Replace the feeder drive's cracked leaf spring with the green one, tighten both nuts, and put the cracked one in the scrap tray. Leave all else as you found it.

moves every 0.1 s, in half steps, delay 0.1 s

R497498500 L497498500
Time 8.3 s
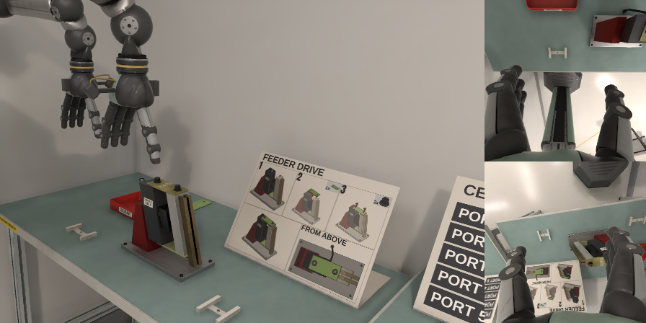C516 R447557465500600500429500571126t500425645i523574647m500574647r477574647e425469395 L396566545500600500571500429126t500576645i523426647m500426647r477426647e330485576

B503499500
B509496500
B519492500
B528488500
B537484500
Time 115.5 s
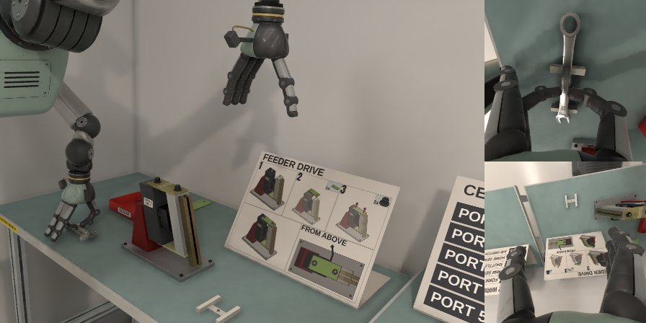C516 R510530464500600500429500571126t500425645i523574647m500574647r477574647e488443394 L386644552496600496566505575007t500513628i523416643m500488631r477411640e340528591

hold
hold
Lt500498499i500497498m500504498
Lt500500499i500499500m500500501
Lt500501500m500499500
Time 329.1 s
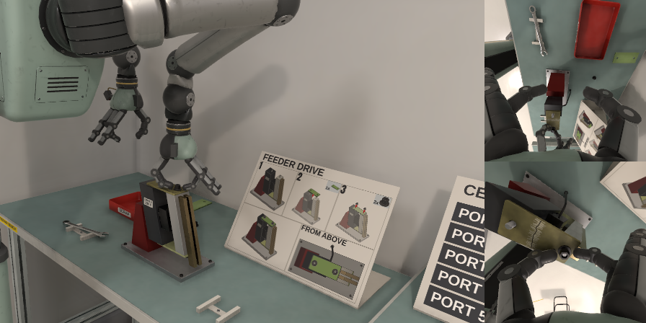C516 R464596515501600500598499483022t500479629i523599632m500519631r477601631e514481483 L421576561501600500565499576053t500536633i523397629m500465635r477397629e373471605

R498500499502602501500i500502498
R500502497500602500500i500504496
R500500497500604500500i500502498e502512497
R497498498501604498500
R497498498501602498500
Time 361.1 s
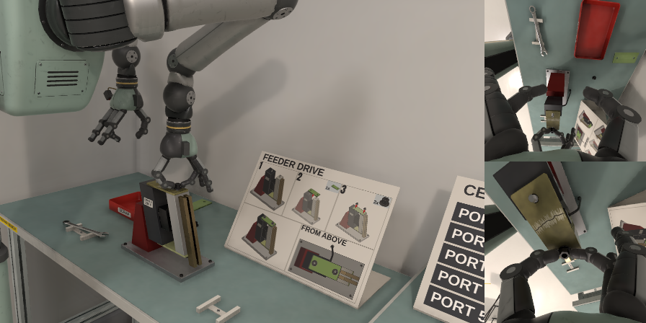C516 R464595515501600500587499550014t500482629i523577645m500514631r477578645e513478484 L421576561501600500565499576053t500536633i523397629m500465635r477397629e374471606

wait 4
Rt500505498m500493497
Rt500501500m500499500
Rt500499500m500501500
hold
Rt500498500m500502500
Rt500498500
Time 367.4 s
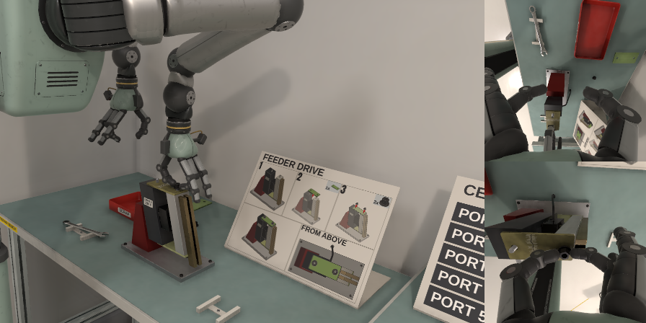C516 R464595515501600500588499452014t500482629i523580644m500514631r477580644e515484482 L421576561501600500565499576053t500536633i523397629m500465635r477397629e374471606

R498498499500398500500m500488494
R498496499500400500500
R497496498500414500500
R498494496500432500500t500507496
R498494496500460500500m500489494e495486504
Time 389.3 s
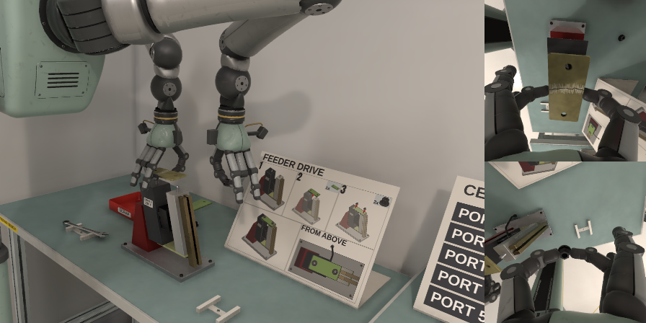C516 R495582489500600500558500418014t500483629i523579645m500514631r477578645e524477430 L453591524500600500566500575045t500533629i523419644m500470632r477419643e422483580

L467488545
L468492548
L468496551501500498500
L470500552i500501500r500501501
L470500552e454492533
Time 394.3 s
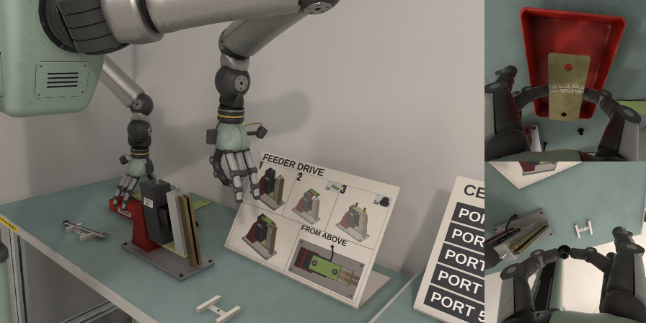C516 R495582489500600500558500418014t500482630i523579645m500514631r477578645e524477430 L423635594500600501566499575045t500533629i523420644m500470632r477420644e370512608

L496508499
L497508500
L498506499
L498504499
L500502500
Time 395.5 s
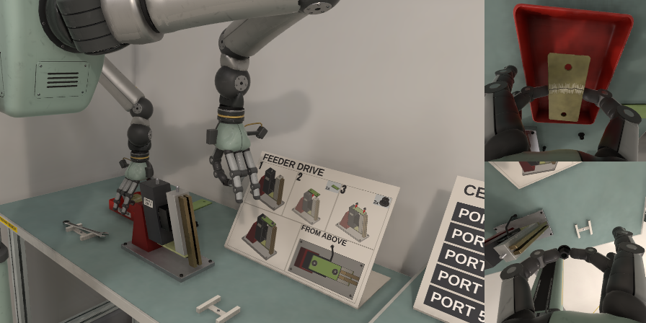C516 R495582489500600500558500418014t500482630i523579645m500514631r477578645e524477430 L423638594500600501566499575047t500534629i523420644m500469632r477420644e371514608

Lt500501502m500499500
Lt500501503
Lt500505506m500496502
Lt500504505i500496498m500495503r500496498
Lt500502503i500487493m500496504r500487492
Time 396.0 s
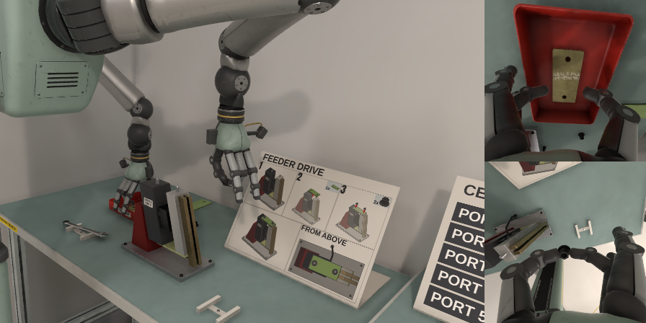C516 R495582489500600500558500418014t500482630i523579645m500514631r477578645e524477430 L423638594501600501566499575053t500537634i523420644m500467633r477420644e371514608

Lt500499500i500483490r500484490
Li500484490r500484489
Li500489492r500489492
Li500493495r500493494
Rt500507496m500490495 Lt500500499
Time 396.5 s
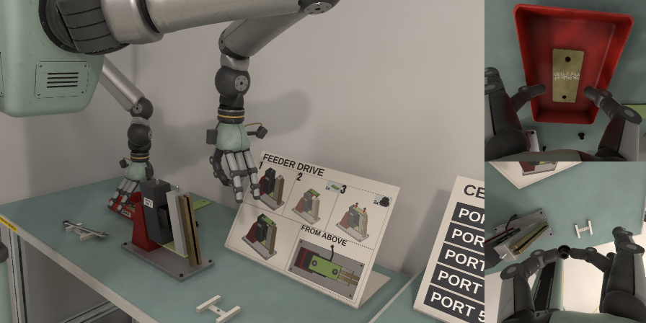C516 R495582489500600500558500418014t500482630i523579645m500514631r477578645e524477430 L423638594501600501566499575056t500537635i523400632m500464636r477400632e371514608

Li500498498
L498494499r500496496
L497488500r500496496
L497482500r500496496
L497474500e499480504
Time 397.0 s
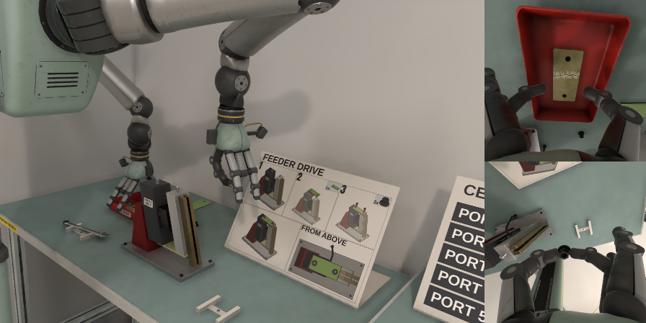C516 R495582489500600500558500418014t500482630i523579645m500514631r477578645e524477430 L423637594501600500566499575056t500537634i523398630m500464636r477401632e370513608

L498466499
L498470499
hold
L498496499r500496496
hold
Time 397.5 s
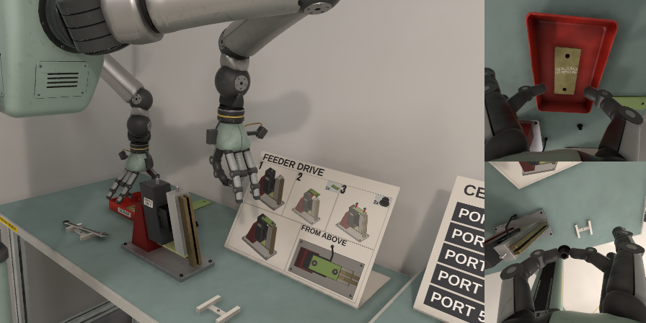C516 R495582489500600500558500418014t500482630i523579645m500514631r477578645e524477430 L422631594501600500566499575056t500537634i523398630m500464636r477402633e369509609

hold
L502496501500498500500t500497496m500503496
L504494501500494500500t500498499m500504499r500496496
L511490506500486500500t500494499i500504503m500511498r500498498
L517486511500480500500t500499497i500499500m500501497r500495496
L525482514500474500500t500499500i500500501m500504498r500496496
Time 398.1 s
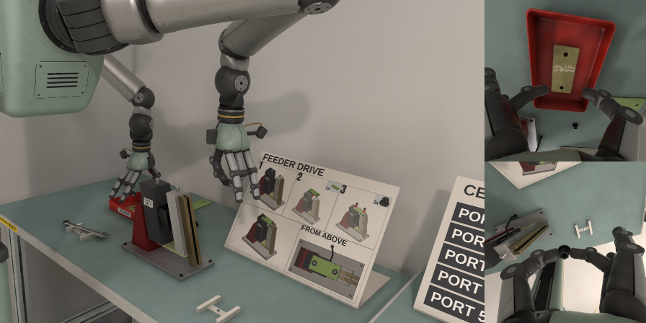C516 R495582489500600500558500418014t500482630i523579645m500514631r477578645e524477430 L424630595500600500560499580046t500534633i523400631m500470634r477403634e369509609

L529480515500468500500t500496500i500504503m500507497r500498499
L531478516500466500500t500501499i500499499m500497500r500496497
L529478518500466500500t500501498m500496499
L532480517500466500500i500493494
L532484517500466500500r500498498
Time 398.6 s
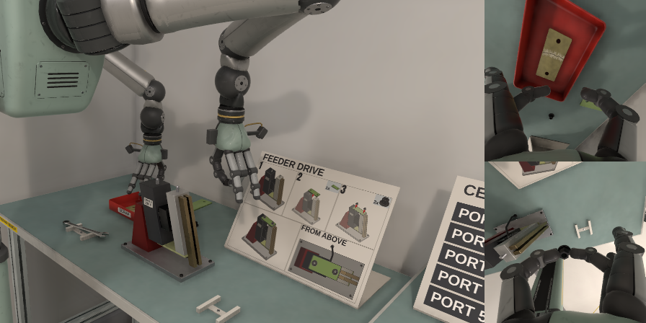C516 R495582489500600500558500418014t500482630i523579645m500514631r477578645e524477430 L433625600500600500534500594046t500533630i523402633m500469632r477399631e373508608

L532488515500466500500i500496496
L530490513500466500500i500499499
L531492512500466500500
L533492510500466500500e530504491
L531496512500466500500r500497497
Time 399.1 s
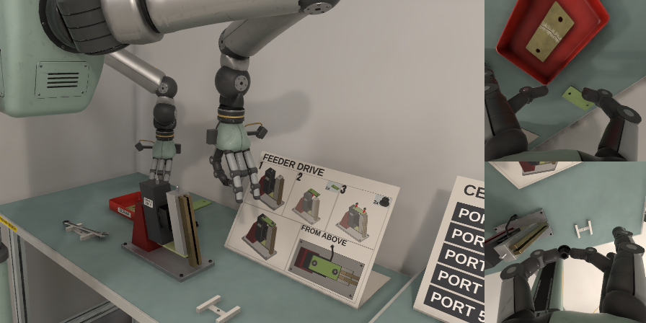C516 R495582489500600500558500418014t500482630i523579645m500514631r477578645e524477430 L442622604500600500502500600048t500534629i523397629m500468631r477399631e379510607

L532498515501464498500
L533502513501466498500
L533502513500466500500
L533500513500466500500
L531502512500466500500
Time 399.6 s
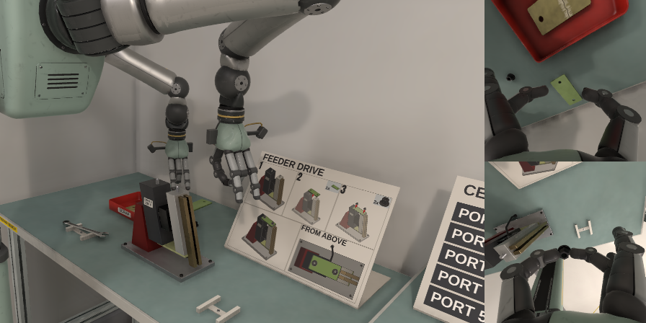C516 R495582489500600500558500418014t500482630i523579645m500514631r477578645e524477430 L451622608500600500469500595048t500534629i523397629m500468631r477399631e386512604

L530500511500466500500
L531498512500466500500
L531498512501466498500
L531500512501466498500
L531502512502464501500
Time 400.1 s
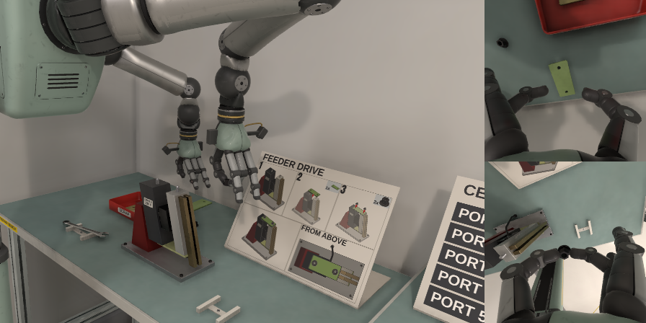C516 R495582489500600500558500418014t500482630i523579645m500514631r477578645e524477430 L460623611500600500441500580048t500534629i523397629m500468631r477399631e395516599

L534504511500466500500
L528504509500472500500
L518504509500478500500
L512502504501486498500
L506500502501492498500
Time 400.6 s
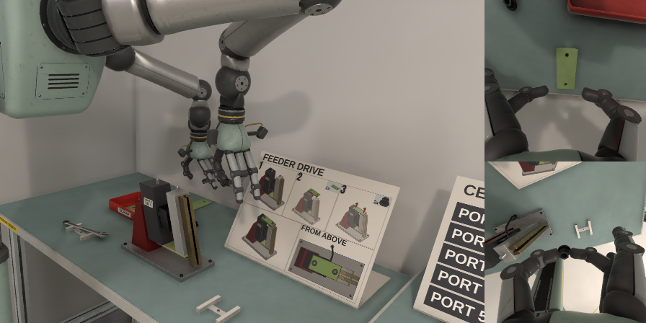C516 R496582489500600500558500418014t500482630i523579645m500514631r477578645e524477430 L468624614500600499422500562048t500534629i523397629m500468631r477399631e406519591

L502498501
L497498500500498500500
hold
hold
hold
hold
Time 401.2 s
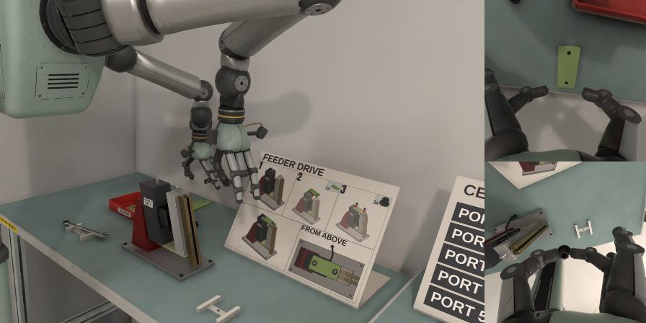C516 R495582489500600500558500418014t500482630i523579645m500514631r477578645e524477430 L469624615500600500420500560048t500534629i523397629m500468631r477399631e407520590

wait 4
L494498498
hold
L496496499
hold
Rt500507495m500491496 L496498499
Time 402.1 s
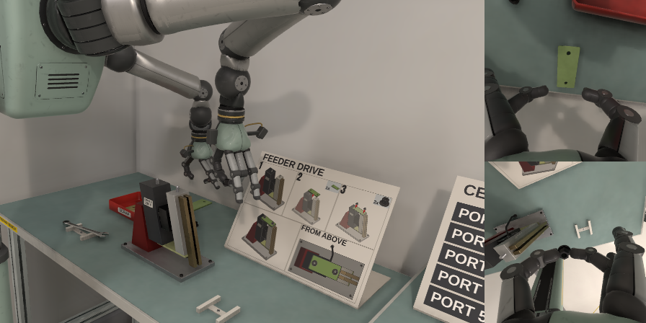C516 R495582489500600500558500418014t500482630i523579645m500514631r477578645e524477430 L469624615500600500420500560048t500534629i523397629m500468631r477399631e407520590

R497508500e502510504 L496510499e509508492
R497524500e502526504 L496526499e509524492
R497540500e502540504 L497538498e509540492
R498544499e500544503 L498544499e509546492
R498542499e500544503 L498542499e506546495
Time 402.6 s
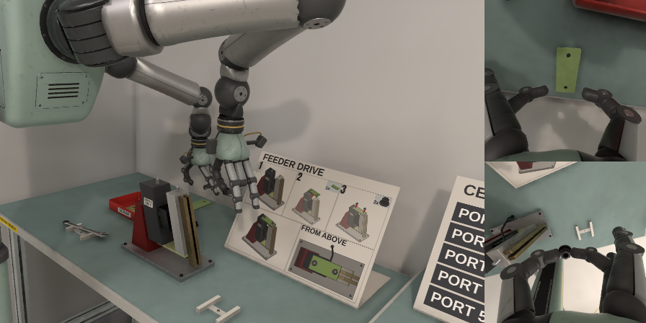C516 R495589489500600500558500418014t500483629i523579645m500515632r477578645e524483430 L469631615500600500420500560048t500534629i523397629m500468631r477399631e407524590

R496532499e500538500 L497532498e504540498
R496514499 L496514499
hold
Rt500505497m500490494
hold
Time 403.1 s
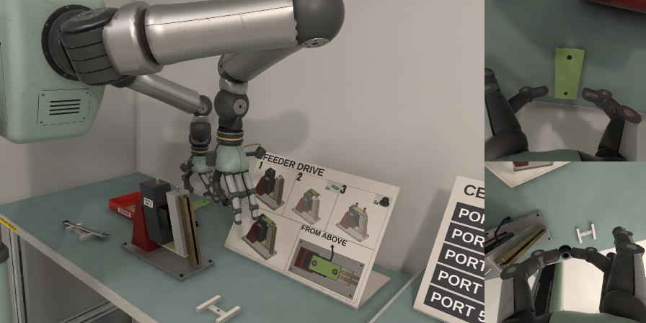C516 R495594489500600500558500418014t500483629i523579645m500515632r477578645e524490430 L469636615500600500420500560048t500534629i523397629m500468631r477399631e407531590

hold
L496502499
L496508499
L496516499
L494522501501500498500
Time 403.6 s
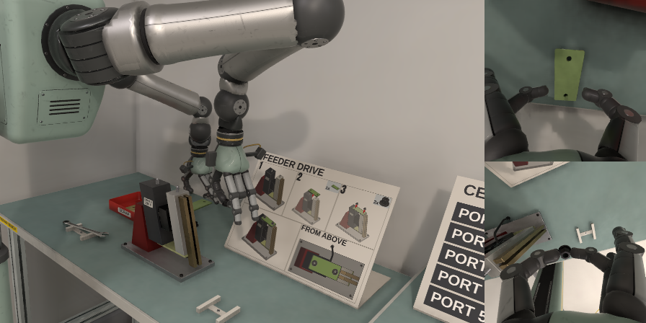C516 R495594489500600500558500418014t500483629i523579645m500515632r477578645e524490430 L469638615500600500420500560048t500534629i523397629m500468631r477399631e408532589

L494526501
L492526501
Rm500489493 L494518501
L496510499
hold
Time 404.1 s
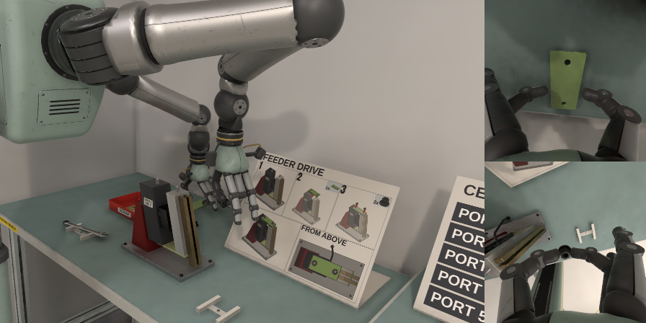C516 R495594489500600500558500418014t500483629i523579645m500515631r477578645e524490430 L468644615500600500420500560048t500534629i523397629m500468631r477399631e409536586

hold
hold
Rt500507497m500489494
hold
hold
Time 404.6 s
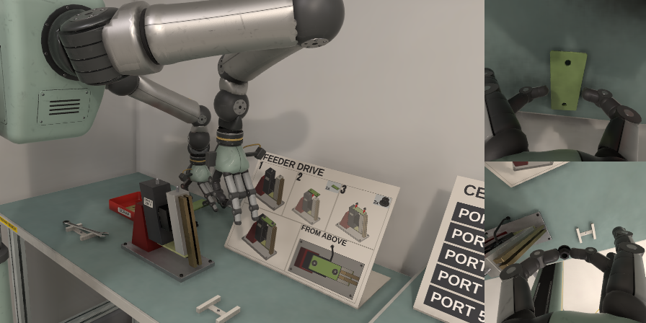C516 R495594489500600500558500418014t500482629i523579645m500514631r477578645e524490430 L468645615500600500420500560048t500534629i523397629m500468631r477399631e410536586

Rt500507496
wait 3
L496502499
L496506499
L495508496
L497506498
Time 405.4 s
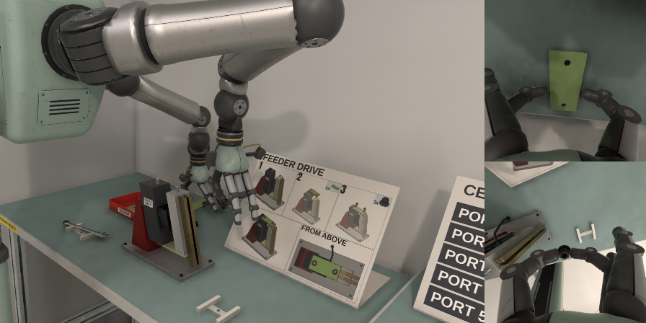C516 R495594489500600500558500418014t500482629i523579645m500514631r477578645e524490430 L468646616500600500420500560048t500534629i523397629m500468631r477399631e411537585

L496504499
L495502496
L494500498
hold
hold
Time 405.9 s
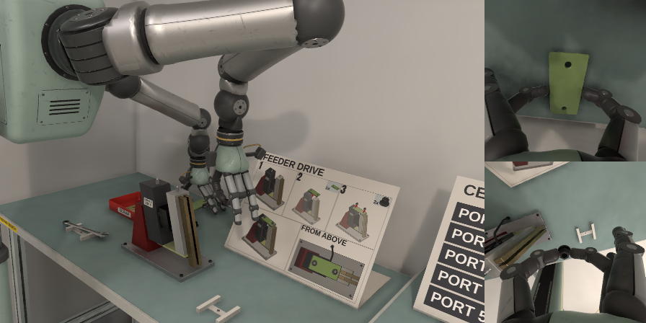C516 R495594489500600500558500418014t500482629i523579645m500514631r477578645e524490430 L468647616500600500420500560048t500534629i523397629m500468631r477399631e411538583

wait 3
L495498496
hold
hold
L494496498
hold
hold
L495500496
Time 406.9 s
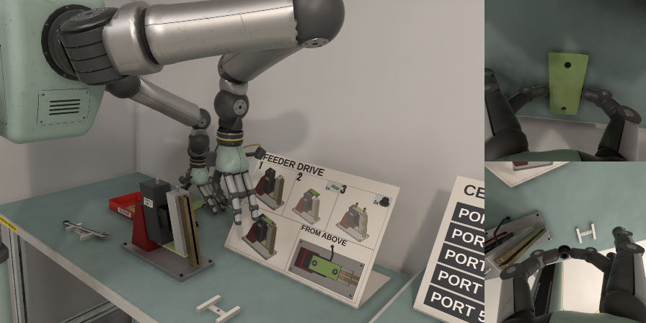C516 R495594489500600500558500418014t500482629i523579645m500514631r477578645e524490430 L468647615500600500420500560048t500534629i523397629m500468631r477399631e411538584

hold
L497502498
L496502499
L494502498
hold
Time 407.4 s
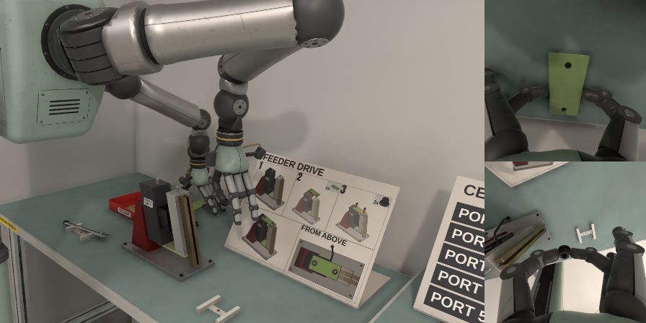C516 R495594489500600500558500418014t500482629i523579645m500514631r477578645e524490430 L468648615500600500420500560048t500534629i523397629m500468631r477399631e412539583

hold
Lm500500501
Lt500500501
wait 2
Lt500498500m500503500r500498498
L494504498t500496500m500505500
hold
L495502496m500505500
Lt500500501m500503499r500498498
Lt500498500i500503503m500505498r500500499
L494504498i500505505r500502501
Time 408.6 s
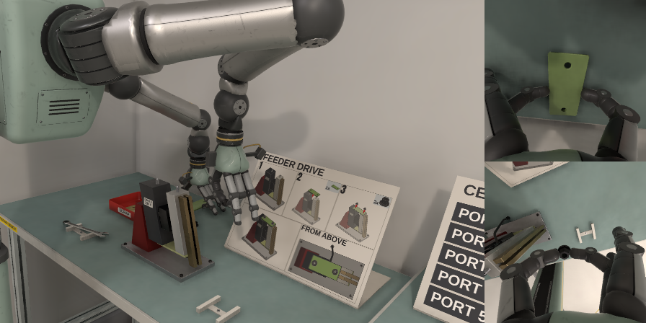C516 R495594489500600500558500418014t500482629i523579645m500514631r477578645e524490430 L468648615500600500420500560045t500532629i523397629m500470630r477400632e412539582

Lt500496499i500506505m500507499r500502502
Lr500502502
L494502498i500504503r500502502
Li500505504
hold
L492504497
hold
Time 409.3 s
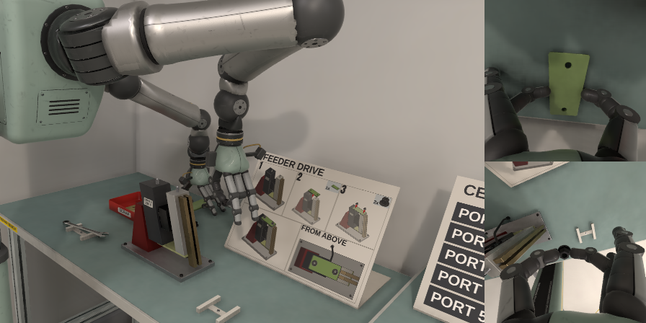C516 R495594489500600500558500418014t500482629i523579645m500514631r477578645e524490430 L468648615501600500420501560044t500532629i523402633m500471630r477402633e412539582

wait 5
L492502497
hold
hold
hold
L494500498500500500500
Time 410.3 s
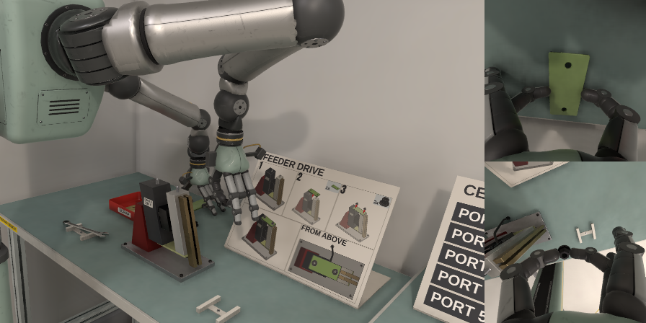C516 R495594489500600500558500418014t500482629i523579645m500514631r477578645e524490430 L469648615501600500420501560044t500533629i523403634m500471630r477402633e412539583

hold
L493500499502500501500
L491498498
L491496498
L492496497
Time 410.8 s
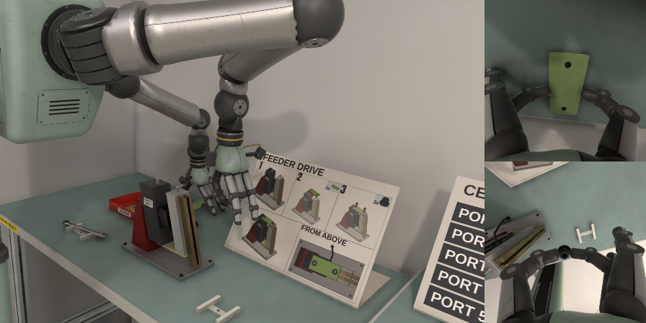C516 R495594489500600500558500418014t500482629i523579645m500514631r477578645e524490430 L468647615501600500420501560043t500532629i523404635m500472630r477403634e411538584

L494492498
L496488499t500494498m500507498r500502501
L496484499i500503502m500508497r500503502
L497484498t500493498i500504503m500509497r500503502
L496484499i500505503m500510497r500507504
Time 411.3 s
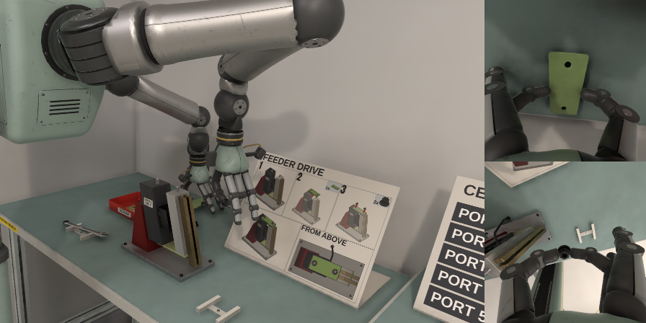C516 R495594489500600500558500418014t500482629i523579645m500514631r477578645e524490430 L468645615501600500420500560043t500532629i523407637m500472631r477406636e410537586

L496484499t500492497i500505503m500511496r500507504
L496484499i500504503r500507504
L496486499i500506503r500507504
L497490498i500505503r500507504
L497494498i500502501r500507504
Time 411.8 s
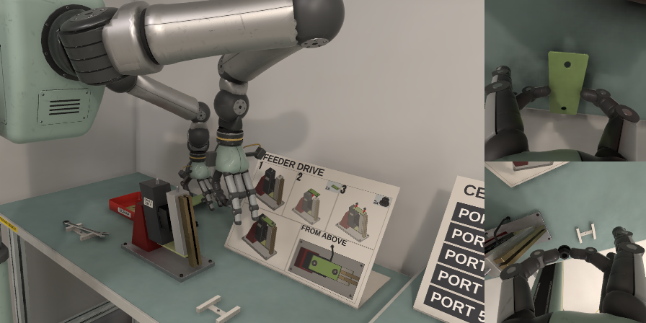C516 R495594489500600500558500418014t500482629i523579645m500514631r477578645e524490430 L468642616501600500420500560042t500531629i523414642m500471631r477415642e408535588

Li500503501r500506503
hold
hold
Li500504502
hold
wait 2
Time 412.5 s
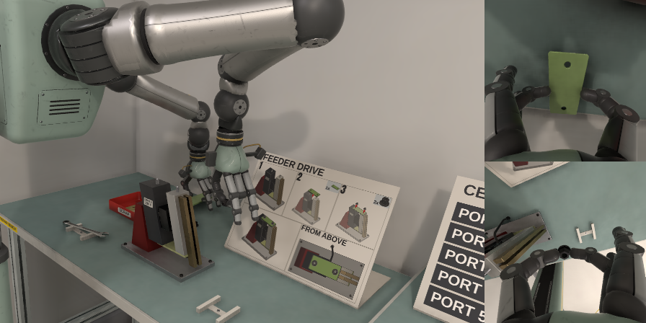C516 R495594489500600500558500418014t500482629i523579645m500514631r477578645e524490430 L468642616501600500420500560042t500531629i523421645m500471631r477422645e408534588

R497494500 L497494498
R497480500e500482503 L497480498e510486490
R498464499e500464503 L496464499e511468489
R498454499e500454503 L496452499e510456490
R496454499e500456503 L494452498e508458493
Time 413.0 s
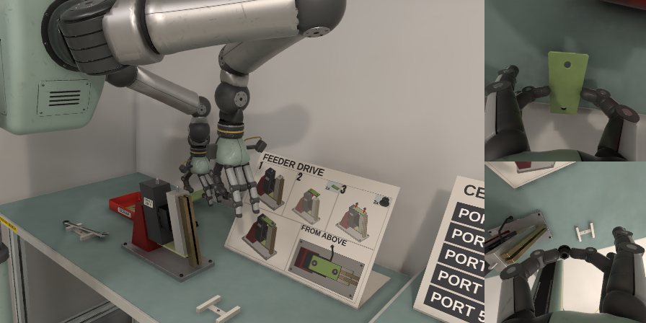C516 R496589489500600500558500418014t500482629i523579645m500514631r477578645e524486430 L468636616501600500420500560042t500531629i523422645m500471631r477422645e408530588

R496458499e501460506 L496456499e509462492
R497472500 L497474498
L497490498
hold
hold
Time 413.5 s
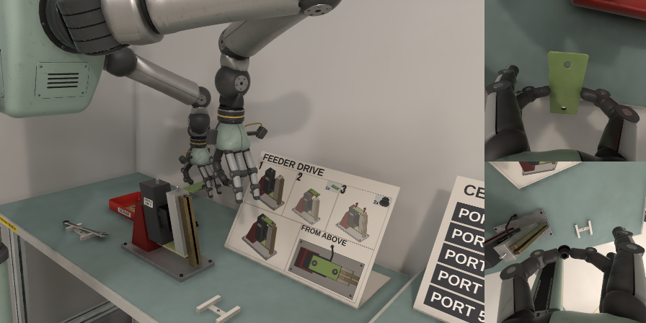C516 R495582489500600500558500418014t500482629i523579645m500514631r477578645e524478430 L468630615501600500420500560042t500531629i523422645m500471631r477422645e408523588

hold
L496494495500502500500
L497490490500504500500
L497482485500508500500
L494474478500512500500
